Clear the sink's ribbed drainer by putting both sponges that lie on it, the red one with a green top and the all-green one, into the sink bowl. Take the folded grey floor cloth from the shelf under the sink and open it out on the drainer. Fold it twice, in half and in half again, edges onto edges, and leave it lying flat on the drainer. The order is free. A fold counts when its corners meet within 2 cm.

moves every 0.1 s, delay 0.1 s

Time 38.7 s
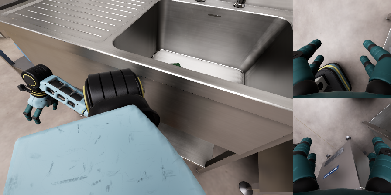C553 R606568206500600500466500594112t519434631i519566631m481566631r481434631e569517139 L378632326459590482521528594079t519548631i519452631m481452631r481548631e464614307

R500513500e500516500 L500513500e499516501
hold
hold
R500502499 L499502499
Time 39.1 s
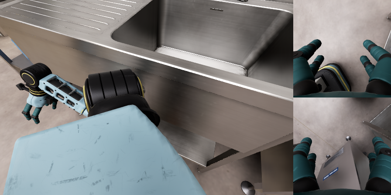C553 R608564205500600500467500594112t519434631i519566631m481566631r481434631e571513139 L382628328459590483522528593079t519548631i519452631m481452631r481548631e467611308

hold
hold
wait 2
R499502500 L500502500
R499505500e500505500 L500505500e500505500
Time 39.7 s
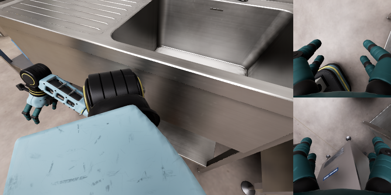C553 R608564205500600500467500594112t519434631i519566631m481566631r481434631e571513139 L382628327459590483522528593079t519548631i519452631m481452631r481548631e467611308

R499509500e499510500 L500510500e500510500
R500514499e499515500 L500515500e500516500
R500519499e499520500 L500519500e500521500
R500524499e500525500 L500524500e500525500
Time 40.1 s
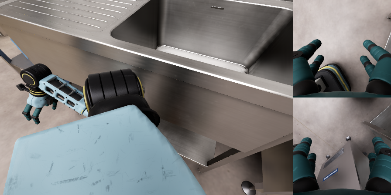C554 R606568205500600500465500594112t519434631i519566631m481566631r481434631e570518138 L378632325459590482521528594079t519548631i519452631m481452631r481548631e464615306

R500529500e500528500 L500529500e501528500
R500533500e501531499 L500533500e502530499
R500535500e501531499 L500535500e502530499
R499533500e500530499 L500533499e502530499
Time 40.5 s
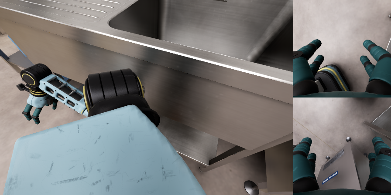C553 R602572204500600500466500594112t519434631i519566631m481566631r481434631e565523137 L374636324459590483521528594079t519548631i519452631m481452631r481548631e460620305

R499531500e500530499 L500532499e501529500
R499530500e500529499 L499530499e501529500
R500528499e500529500 L499528500e500528500
R500528499e500528500 L499528500e500528500
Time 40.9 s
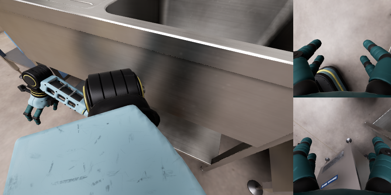C553 R607571207500600500466500594112t519434631i519566631m481566631r481434631e570520140 L380635328459590483522528594079t519548631i519452631m481452631r481548631e466617309

R500527499e500528500 L500527500e500528500
R500528500e500528500 L500529500e501529500
R500528500e500529500 L500528500e500529500
R500529500e500529500 L500529500e500529500
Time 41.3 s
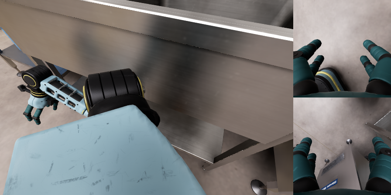C553 R607570205500600500466500594112t519434631i519566631m481566631r481434631e571520139 L380634326459590483521528594079t519548631i519452631m481452631r481548631e466617307

R500529500e500529500 L500528500e500529500
R499528500e500529500 L500528500e500529500
R499529499e500529500 L500529500e500529500
R499529499e500529499 L500529500e500529500
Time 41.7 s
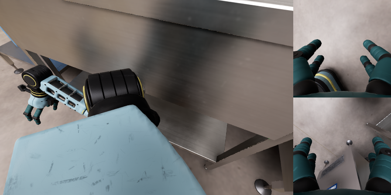C553 R606570208500600500465500594112t519434631i519566631m481566631r481434631e570519141 L379634327459590482521528594079t519548631i519452631m481452631r481548631e465616309

R500528499e500528500 L499528500e500529500
R500529500e500529500 L500529499e500529500
R500528500e500529500 L500528499e500529500
R500529500e500529500 L500529500e501529500
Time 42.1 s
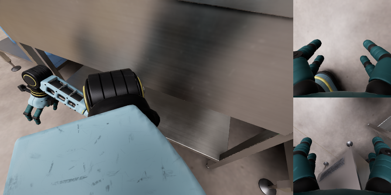C553 R609572207500600500465500594112t519434631i519566631m481566631r481434631e573521140 L381635326459590482521528594079t519548631i519452631m481452631r481548631e467618308

R500527500e500528500 L500528500e500529500
R500528500e500528500 L500528500e500529500
R500528500e500529500 L500528500e500529500
R500529500e500529499 L499530500e500529500
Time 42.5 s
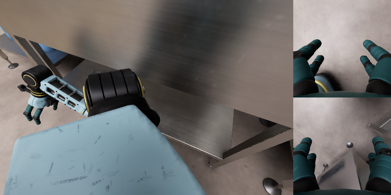C554 R606570205500600500465500594112t519434631i519566631m481566631r481434631e570519138 L379634325459590482521528594079t519548631i519452631m481452631r481548631e465616307

R500529499e500529499 L499529500e500529500
R499529499e500529499 L500529500e500529500
R499528499e499529500 L500528500e500529500
R499529500e500529500 L500529500e500530499
